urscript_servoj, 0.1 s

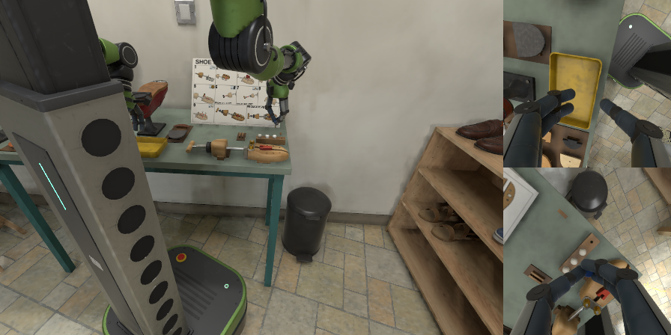R joints -3 4 80 37 -74 99, 505 -144 909, 2 -4 -100, -25 -97 4, 0, tips 0 -10 144, 12 0 143, -12 12 147. L joints 10 -42 115 11 -101 20, 148 220 901, 15 8 -98, -85 -50 -17, 36, tips 0 27 145, 12 -25 146, -12 -26 146. Torso joints 833. Base. Camera -292 -503 1265, 72 42 -56, 52 -86 2
servoj([-0.0445, 0.0753, 1.4029, 0.6490, -1.2965, 1.7344]) # right
rq_move(255) # right
set_thumb([0.000, -0.010, 0.144]) # right
set_index([0.012, 0.000, 0.143]) # right
set_middle([-0.012, 0.012, 0.147]) # right
servoj([0.1716, -0.7277, 2.0004, 0.1874, -1.7621, 0.3535]) # left
rq_move(183) # left
set_thumb([0.000, 0.027, 0.145]) # left
set_index([0.012, -0.025, 0.146]) # left
set_middle([-0.012, -0.026, 0.146]) # left
set_torso([0.833])
set_base([0.000, 0.000, 0.0000])

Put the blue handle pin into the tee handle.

servoj([-0.0962, 0.0531, 1.4718, 0.6313, -1.4206, 1.6424]) # right
set_thumb([0.000, -0.001, 0.140]) # right
set_index([0.012, -0.001, 0.142]) # right
set_middle([-0.012, -0.004, 0.140]) # right
set_index([0.012, -0.026, 0.146]) # left
set_base([0.000, 0.000, -0.0001])
